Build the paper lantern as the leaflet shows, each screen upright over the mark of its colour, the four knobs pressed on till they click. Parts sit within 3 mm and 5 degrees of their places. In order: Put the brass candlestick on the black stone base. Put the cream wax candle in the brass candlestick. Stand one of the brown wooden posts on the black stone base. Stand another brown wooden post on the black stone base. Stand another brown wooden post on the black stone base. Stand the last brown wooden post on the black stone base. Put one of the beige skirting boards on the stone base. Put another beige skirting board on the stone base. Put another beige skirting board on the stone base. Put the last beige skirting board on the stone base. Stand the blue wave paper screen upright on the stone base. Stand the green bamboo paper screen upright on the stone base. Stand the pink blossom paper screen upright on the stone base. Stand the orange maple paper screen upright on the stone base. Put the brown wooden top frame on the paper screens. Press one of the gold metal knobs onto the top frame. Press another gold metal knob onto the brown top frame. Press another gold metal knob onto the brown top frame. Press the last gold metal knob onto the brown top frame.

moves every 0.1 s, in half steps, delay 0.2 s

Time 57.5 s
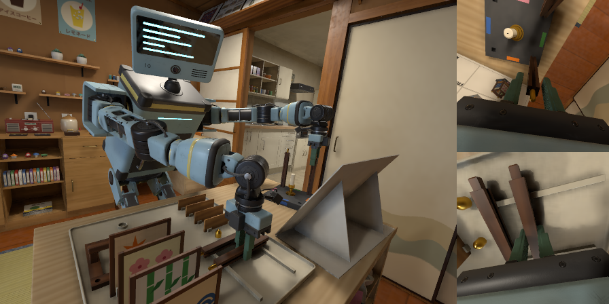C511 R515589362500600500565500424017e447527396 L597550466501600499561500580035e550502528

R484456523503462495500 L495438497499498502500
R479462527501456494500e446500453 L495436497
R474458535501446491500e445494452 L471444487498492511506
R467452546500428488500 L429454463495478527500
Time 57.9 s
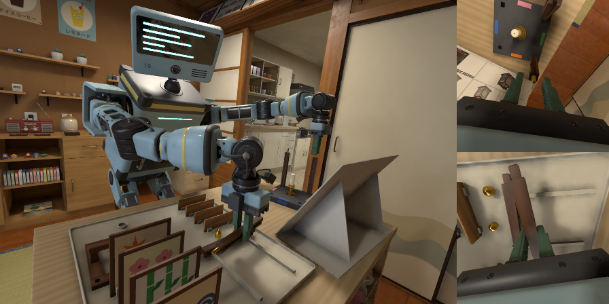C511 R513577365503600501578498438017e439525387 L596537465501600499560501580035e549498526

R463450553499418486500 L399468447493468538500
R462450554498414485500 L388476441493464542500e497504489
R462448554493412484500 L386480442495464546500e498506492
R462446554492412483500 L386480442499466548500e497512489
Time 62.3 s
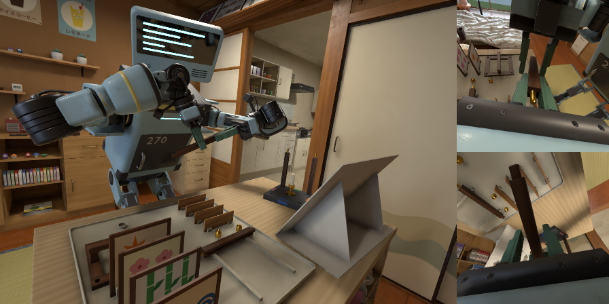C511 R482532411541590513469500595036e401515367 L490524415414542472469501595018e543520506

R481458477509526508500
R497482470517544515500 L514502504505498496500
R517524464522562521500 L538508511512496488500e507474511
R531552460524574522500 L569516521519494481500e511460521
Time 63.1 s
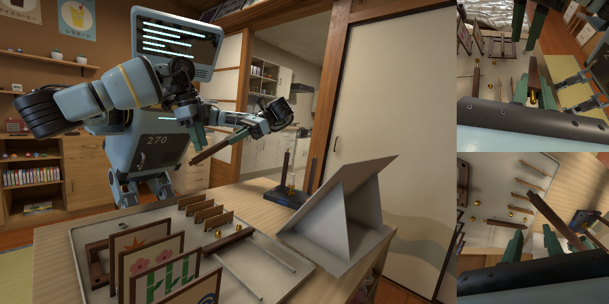C511 R483532399532594510531479593036e402513367 L503527419422557474464493593018e545513509

R533560461515580518500e528512508 L620526533528482461500e496456507
R534558460513580517500e531508510 L622526535527480460500e497458505
R534558460511582516500 L623524537527480460500e495462501
R534558460508582517500 L623524537524478461500
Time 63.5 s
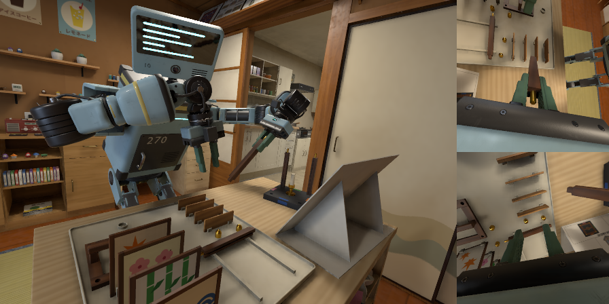C511 R491545391522597507580478556036e408517369 L529533427444581481449485585018e546503512

R533558461507582516500 L622524535522478460500
R533560461507582516500 L622522535521478459500
R534560460503582514500 L620520533519478458500
R534558460501582514500 L600522528515482464500
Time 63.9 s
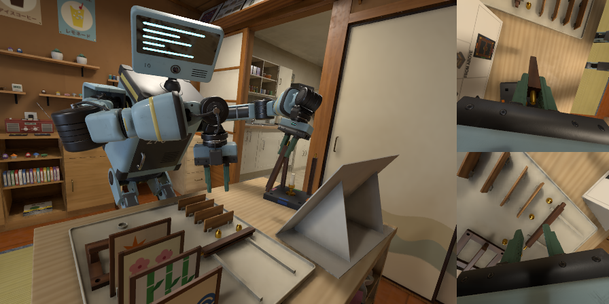C511 R498558382513599504599488497036e416520372 L556538435473596491432488573018e545497512

R535556463499580513500 L566522519507488476500
R528552470498566511500e543508529 L536518510504494486500
R516546482497542505500 L512510503
R508530491497520501500 L501502498501500498500
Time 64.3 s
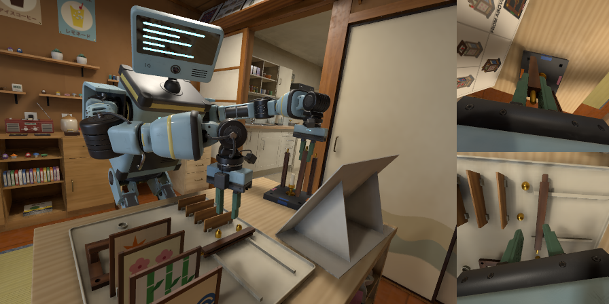C511 R506572373502600501576500434036e430524380 L578543441499600499421499561018e544497510

R504514498500506500500
hold
R500500500
hold
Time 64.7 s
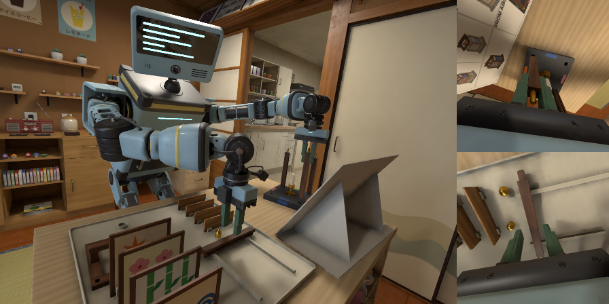C511 R507578371500600500565500424036e431526381 L578544441500600500421500561018e544497510

hold
L500504500e499496502
L500508500e499494502
L498510499e501502503
L498510499e501508505
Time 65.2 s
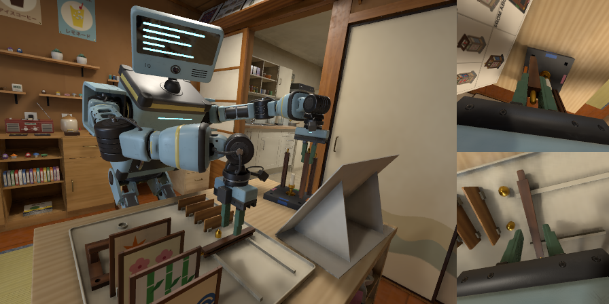C511 R507578371500600500566500425036e431526381 L578544441500600500421500561018e544496510

L499512502e502506504
L500510500
L500510500
L500514500
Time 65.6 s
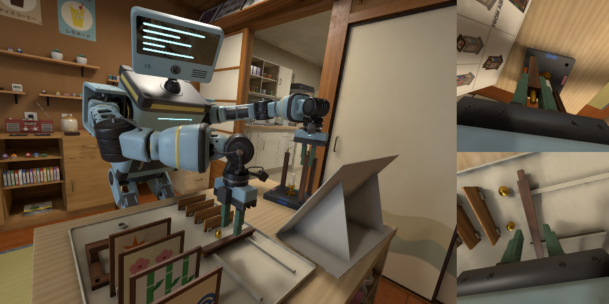C511 R507578371500600500566500425036e431526381 L578547441500600500421500561018e544497511

L500512500
L500512500
L500510500
L500512500
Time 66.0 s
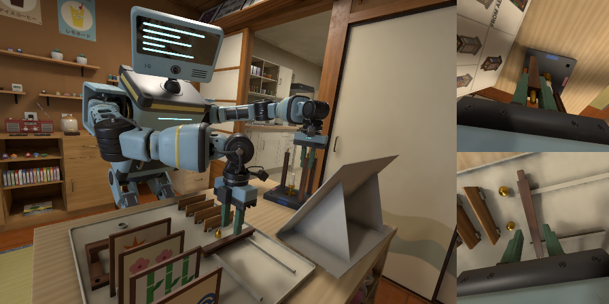C511 R507578371500600500566500425036e431526381 L578549441500600500421500561018e544498511

L500512500
L500510500
L500510500
L500508500
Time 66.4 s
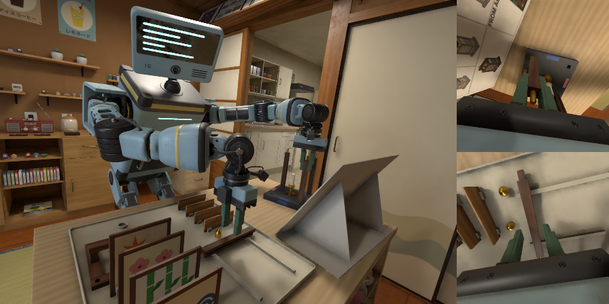C511 R507578371500600500566500425036e431526381 L578552441500600500421500561018e545500511

L500506500
hold
hold
L500500500
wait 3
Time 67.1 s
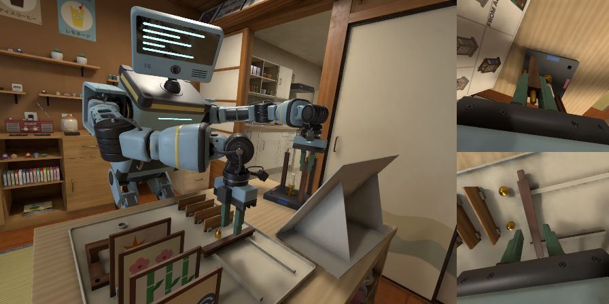C511 R507578371500600500566500425036e431526381 L578553441500600500421500561018e545500511

R501522498500502500500 L500500500500500500517
R503546499500504500500
R502556501
R502546501
R500528500 L500500500
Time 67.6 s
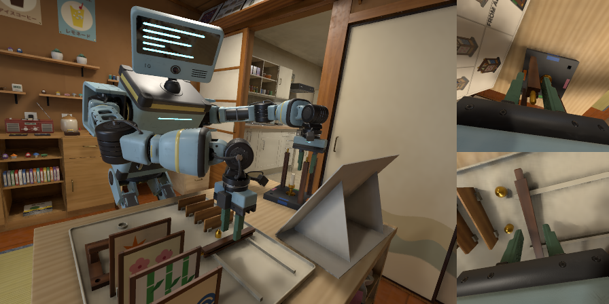C511 R507583371500600500565500424036e432528382 L578553441500600500421500561035e545500511

hold
hold
R500500500500500500464
hold
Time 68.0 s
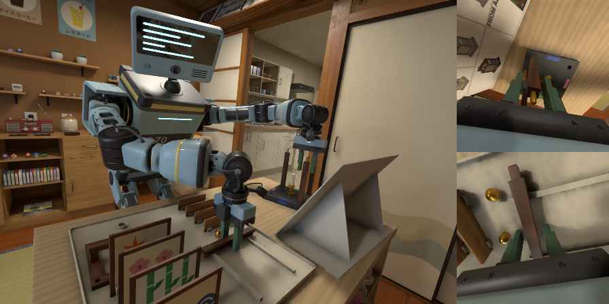C511 R507589371500600500564500424036e432531383 L578553441500600500421500561035e545500511

hold
hold
hold
hold
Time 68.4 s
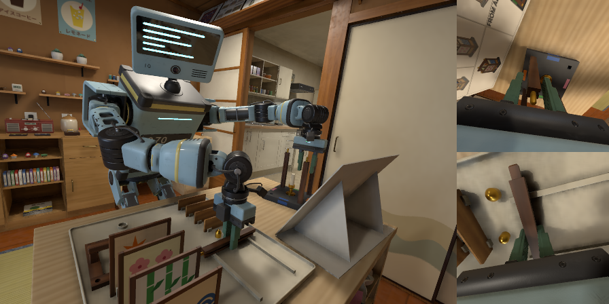C511 R507589371500600500564500424017e432531383 L578553441500600500421500561035e545500511

R500472500500498500500
R498444503499492497500
R487430518500464493500e473470472
R475434534501434491500e455474466 L500496500
R471438541500418488500e454480467 L500474500
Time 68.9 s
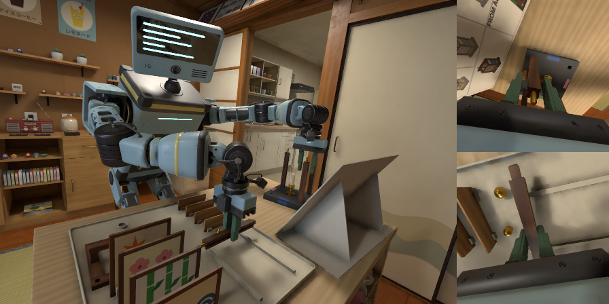C511 R507581372502600500569499427017e431529382 L578553441500600500421500561035e545500511

R471444543499414486500e454486472 L498446499
R471448543498414485500e455488475 L494414499499500502500
R471448543495414485500e461484479 L486394496499504506500
R470448545493414484500e462486482 L450402486492512521500
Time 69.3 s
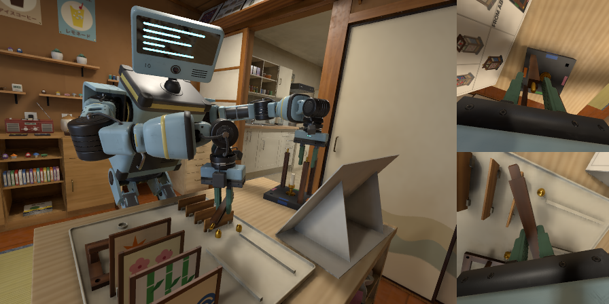C511 R501568380511599502597490480017e421525375 L578545441500600500421500561035e544497510

R470448545492412483500e465484484 L409424473484522537506
R471448543489414484500e464486485 L384454467477528549500
R471448543487416483500e470484488 L370474463474530554500
R471448543485416482500e471484489 L368480464468530556500
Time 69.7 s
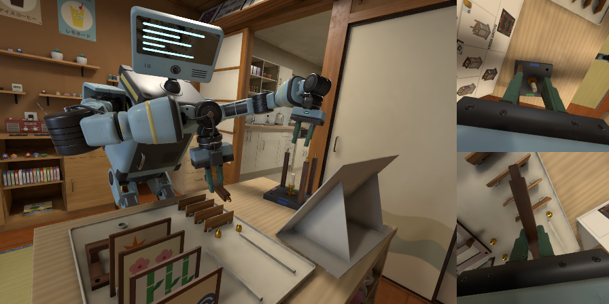C511 R494555391521597506583478551017e410521370 L561525436475596491432489572041e542491509

R471448543482416480500e473484491 L364480462464530555500
R472448542480418479500e476484493 L366478463461526556500
R473446544478418479500e476484493 L366476463459524555500
R471448543478420479500e480484495 L370476463459522552500
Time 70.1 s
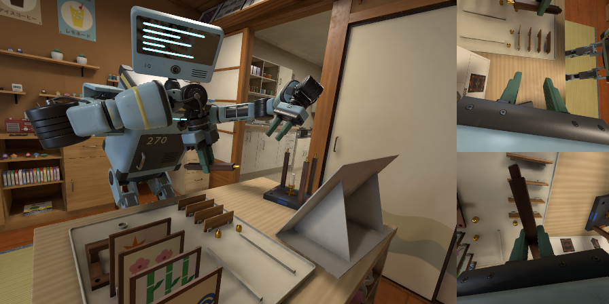C511 R489546399530595509541479589017e405518368 L536520429441578480452486587041e544497511

R473452540478424479500e486486496 L378480465460516546500
R480462530480440483500e486488496 L406496473474510531500
R486474522486460489500 L439510481489504514500
R493484512493480493500 L467508489
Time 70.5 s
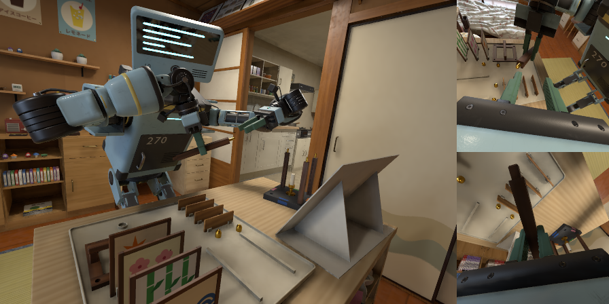C511 R483535409538592512482494598017e401514367 L509516422416546473468499595041e546511511

hold
R500500500500498500500 L500502500
L502502501499500502500
hold
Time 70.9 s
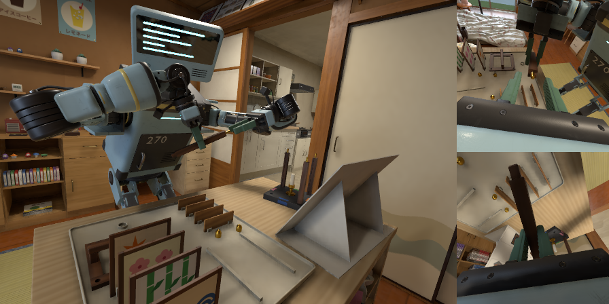C511 R482532411540591513469500595017e400513366 L503517420414543472469500595041e545515509

L497502498
L483506494500498500500
L469514490
L459518487
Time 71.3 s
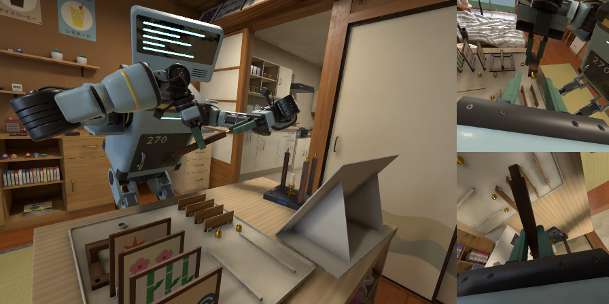C511 R482532411540591513469500595017e400513366 L502518419414542472469500595041e545515510

L456522485
L460520485
L467516489
L483508494
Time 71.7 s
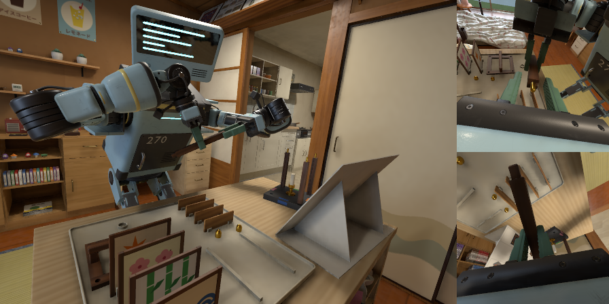C511 R482532411540591513469500595017e400513366 L494522417414542471469500595041e544518508

hold
hold
L500500500500498500460
hold
hold
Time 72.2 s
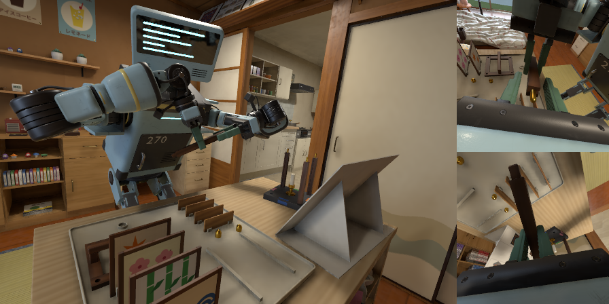C511 R482532411540591513469500595017e400513366 L490523415414542471469500595041e543519506

hold
hold
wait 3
R500500500500500500519
hold
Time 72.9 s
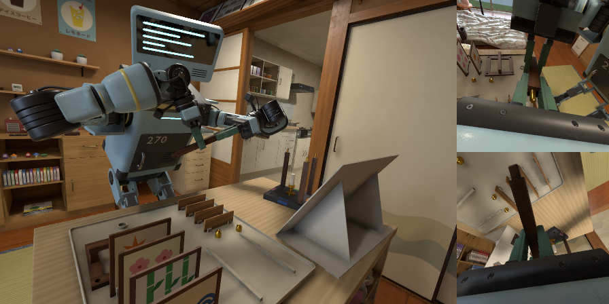C511 R482532411540591513469500595017e400513366 L490523415414542471468500595018e543519507

hold
hold
R495488497
R487468494
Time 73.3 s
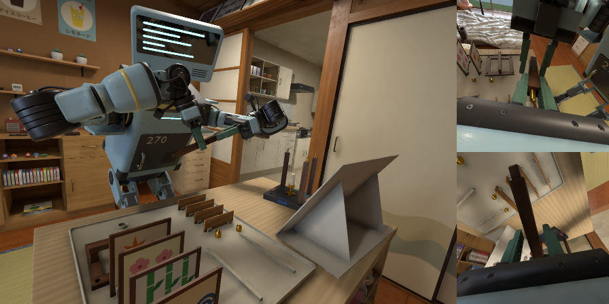C511 R482532411540591513469500595036e400513366 L490523415414542471468500595018e543519507

R469452486501504503500
R449448476501510505500
R430470462505520510500 L509504508498504492500
R419512448508530517500 L529510522494508480500
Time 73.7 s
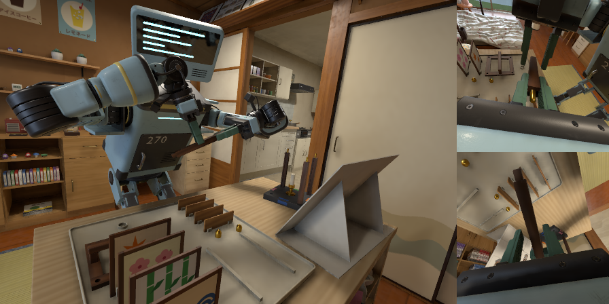C511 R478526409539591513470499595036e398510366 L490523415414542471468500595018e543519507

R412542441508536521500 L556518539489514465500e515472533
R412550441506538520500 L579528555485520451500e519462542
R412548441506538520500 L592530568485526444500e519462546
R410550440505540522500e405506514 L599530572487532441500e515466544
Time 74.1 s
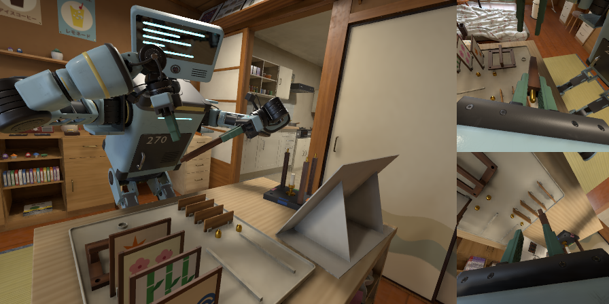C511 R461526399532594510490492599036e382510365 L497526420420553473474509596018e545516510

R411550439504540521500e408502521 L602532571492534441500e512468542
R411548439502540520500 L602530571493538442500e510472546
R410548440500540519500 L602530574495540443500e509476543
R410548440500540519500 L602530574499542443500e507478542
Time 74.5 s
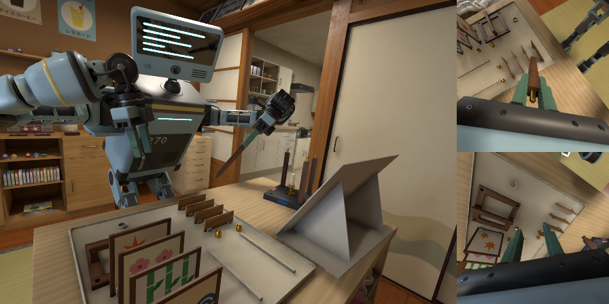C511 R442537386520598507521489597036e361512368 L518532435444580481503525597018e549508520

R413546440498540518500 L602526571505544447500e505480538
R414546441497538517500 L600526570508544449500e504488540
R425540450496534514500 L584524558510536457500e502494534
R446528465498524511500 L556524539508524472500e502496524
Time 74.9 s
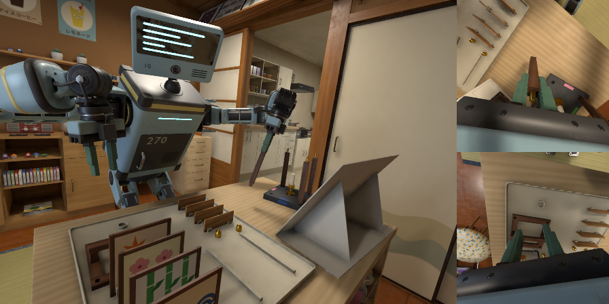C511 R422548373508600503551493586036e343512375 L540539451477597492542517589018e550504530

R467518477498514508500 L531520519505514484500e501498514
R487508490498506503500 L512512507e501504503
hold
hold
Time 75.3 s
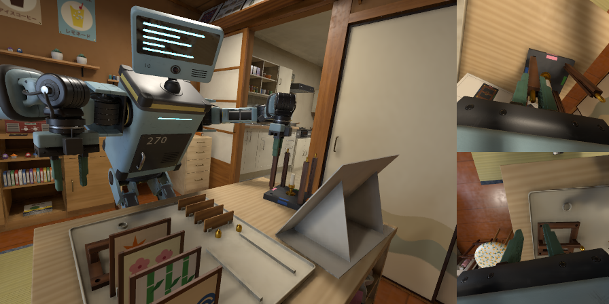C511 R409554365500600500566500575036e335511380 L553543460499600500561501580018e551503536

hold
hold
L498502499
L500506500
L500510500
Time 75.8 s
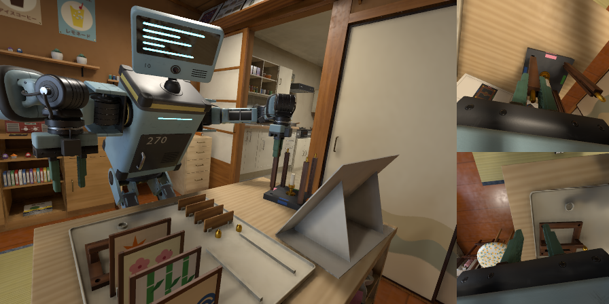C511 R409555364500600500567500574036e335511380 L553544460499600500561500579018e551504536

L500512500
L500512500
L500512500
L500512500
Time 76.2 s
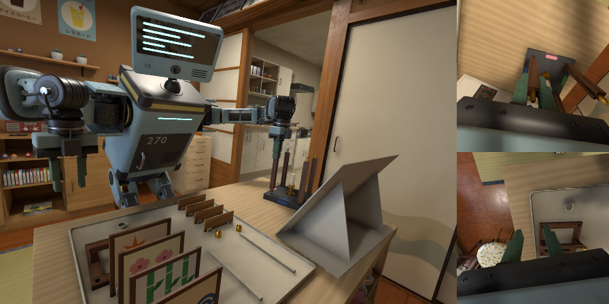C511 R409555364500600500567500574036e335511380 L553546460499600500561500579018e551505536

L501512498
L501510498
L500510500
L500512500
